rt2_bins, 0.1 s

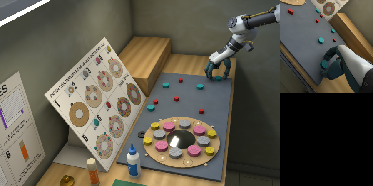R 258 -686 25, 0 1 -100, 99 12 0, 42, tips 15 18 125, 24 75 125, 6 75 126, -10 40 66, -22 39 60. Base. Camera 465 486 684, 10 -84 -53, -99 -8 -7

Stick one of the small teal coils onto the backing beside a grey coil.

0 128 128 128 128 128 128 151 128 130 128 128 126 128 128 125 128 128 128 128 128 128 128 128 128 128
